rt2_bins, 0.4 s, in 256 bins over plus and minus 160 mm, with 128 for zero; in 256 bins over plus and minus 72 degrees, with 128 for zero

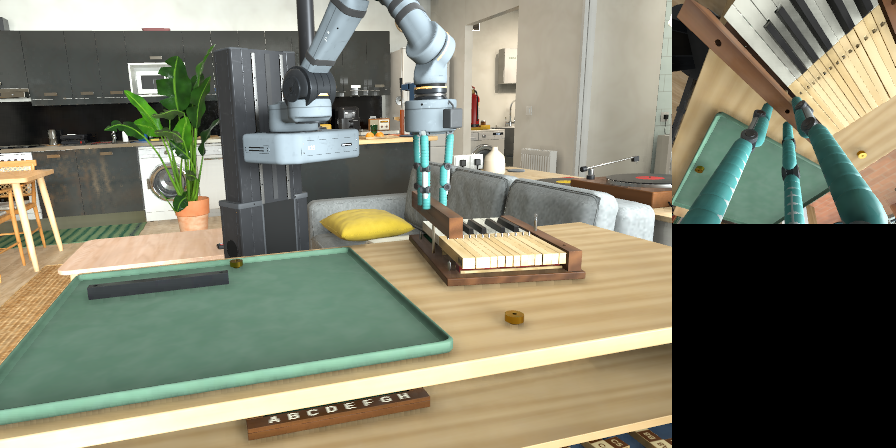R 559 -62 128, 0 0 -100, 66 75 0, 36. Base. Camera 1149 -894 303, -71 68 -21, 70 72 -4

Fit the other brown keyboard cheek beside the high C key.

0 128 128 123 128 128 128 201 128 128 128
